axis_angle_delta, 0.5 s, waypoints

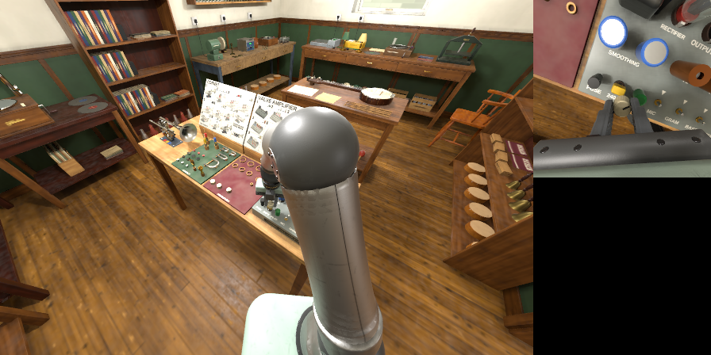R 446 173 122, 1 0 -100, -6 -100 0, 25. Head 5 46. Camera 13 156 717, 70 6 -72, 8 -100 0

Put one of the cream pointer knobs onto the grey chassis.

position: -1.7 -3.5 -0.4; rotation: -0.02 0.01 1.00 20.4; gripper: 1.7
head: -0.1 0.0
